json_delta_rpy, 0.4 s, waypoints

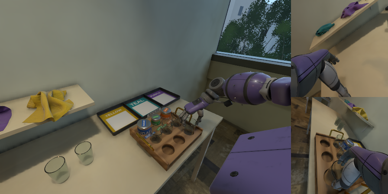R 364 -550 897, 0 0 -100, 63 78 0, 55, tips 15 12 124, 24 82 126, 6 83 125, -10 42 56. L 384 454 1003, 0 0 -100, -100 1 0, 96, tips 15 12 123, 21 -106 124, 4 -106 125, -13 -107 122. Base. Head -41 29. Camera 160 -60 1321, 65 -58 -49, -66 -75 0

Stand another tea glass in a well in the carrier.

{"right": {"position": {"x": 0.0, "y": 0.0, "z": -9.2}, "grip": 0.42, "thumb": {"thumb_x": 0.3, "thumb_y": 10.8, "thumb_z": -1.0}, "index": {"index_x": -0.7, "index_y": -6.2, "index_z": -0.3}, "middle": {"middle_x": 0.0, "middle_y": -6.3, "middle_z": -0.9}, "ring": {"ring_x": 0.0, "ring_y": 0.0, "ring_z": -0.1}}, "left": {"position": {"x": 0.0, "y": 0.1, "z": 0.0}}, "base": {"forward": -0.1, "left": 0.2, "turn_left": 0.0}}
